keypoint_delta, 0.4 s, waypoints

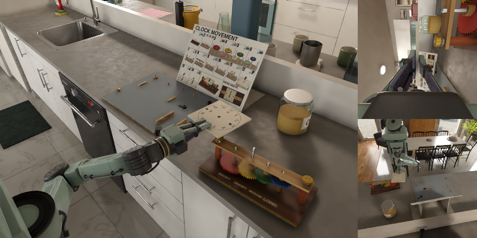R 53 557 700, 80 0 60, 0 100 0, 6. Base. Camera 719, -3 60 80, 100 5 0

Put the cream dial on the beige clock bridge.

R615498350469505533469494533 B500500500
